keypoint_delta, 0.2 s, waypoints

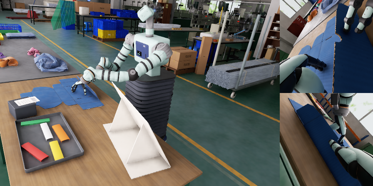R -308 637 1542, -9 99 -12, -55 -16 -82, 24, tips 47 87 63, 22 118 85, 4 130 82. L -383 649 1378, -2 100 1, 94 2 -34, 81, tips 13 8 103, 18 -89 104, 4 -90 105. Base. Camera 1462, 4 40 91, 100 -10 0

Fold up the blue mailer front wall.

R509495507505500505499499498t500500500i500502497m498500499 L500505500492498503511500497t501496501m501506501 B500500500
